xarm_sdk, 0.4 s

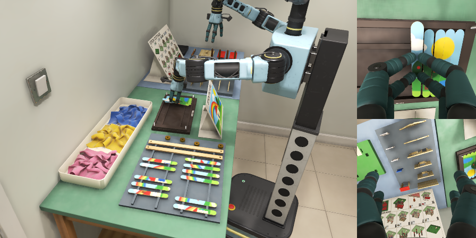R 495 -253 321, 0 0 -100, 0 100 0, 112, tips 19 -66 131, 19 66 131, -19 66 131, -19 -66 131. L 556 97 55, 17 -4 -98, 34 -94 10, 1, tips 18 9 129, 19 -8 129, -19 -8 129, -19 9 130. Base. Camera -69 1231 798, 39 -74 -56, -88 -48 2
right.set_servo_cartesian([495.0, -253.4, 320.6, 179.9, -0.1, 180.0])
right.set_gripper_position(850)
right.move_thumb(18.6, -65.8, 131.2)
right.move_index(18.6, 65.7, 131.2)
right.move_middle(-18.6, 65.7, 131.2)
right.move_ring(-18.6, -65.7, 131.2)
left.set_servo_cartesian([555.8, 97.0, 55.2, 174.4, -8.3, 20.5])
left.set_gripper_position(10)
left.move_thumb(18.3, 9.3, 129.0)
left.move_index(18.6, -8.2, 129.0)
left.move_middle(-18.6, -8.2, 129.4)
left.move_ring(-18.6, 9.1, 129.7)
base.move(0.0, 0.0, 0.0)

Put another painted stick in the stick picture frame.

right.set_servo_cartesian([495.2, -253.2, 320.5, 180.0, -0.1, 180.0])
left.set_servo_cartesian([547.4, 93.3, 49.5, 173.4, -8.6, 20.7])
left.set_gripper_position(0)
left.move_thumb(18.4, -4.7, 122.1)
left.move_index(18.6, 13.8, 116.0)
left.move_middle(-18.6, 14.8, 115.4)
left.move_ring(-18.6, -14.9, 115.7)
base.move(0.1, 0.0, 0.0)
